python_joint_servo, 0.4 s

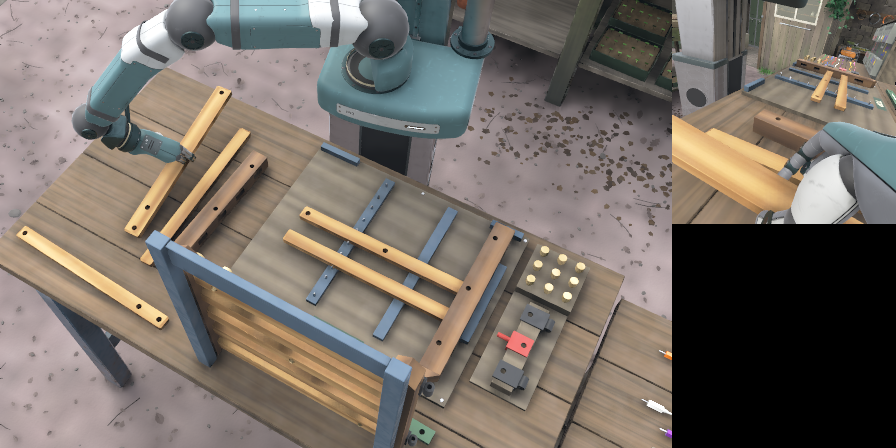R joints 69 77 63 85 -138, 183 -423 55, -47 10 -88, 21 98 0, 21, tips 15 22 124, 15 72 125, 6 44 64. Torso joints 797. Base. Camera 1070 210 1397, -51 -15 -85, -27 96 0
arm.servo_j([1.212, 1.344, 1.104, 1.483, -2.402])
arm.gripper.move(0.021)
arm.move_thumb(0.015, 0.022, 0.124)
arm.move_index(0.015, 0.072, 0.125)
arm.move_middle(0.006, 0.044, 0.064)
torso.move(0.797)
base.move(0.000, 0.000, 0.000)

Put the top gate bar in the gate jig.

arm.servo_j([1.213, 1.341, 1.106, 1.487, -2.402])
arm.gripper.move(0.006)
arm.move_thumb(0.017, 0.042, 0.119)
arm.move_index(0.017, 0.053, 0.120)
arm.move_middle(0.006, 0.045, 0.063)
